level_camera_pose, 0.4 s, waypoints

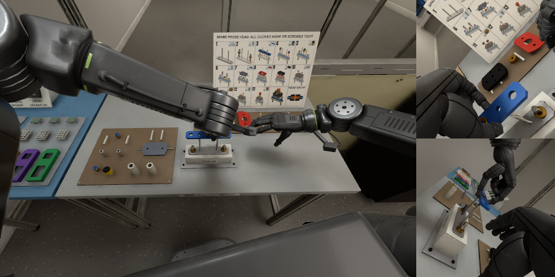R 176 421 312, -42 91 7, -89 -42 16, 81, tips 13 -10 103, 18 89 104, 3 90 105, -11 90 102, -24 88 86. L 14 393 309, -9 100 0, -3 0 -100, 10, tips 14 -23 104, 13 -55 105, 6 -37 53, -8 -34 49, -17 -32 45. Base. Head -13 53. Camera 535, 0 80 59, 100 0 0
R544605328458591507411458516081t500500500i500500500m500500500r500500500l500500500 L504598327491600500497500400010t500500500i500500500m500500500r500500500l500500500 B500500500 E500500

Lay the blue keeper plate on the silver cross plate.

L504600327491600500497500400000t503466484i507533483
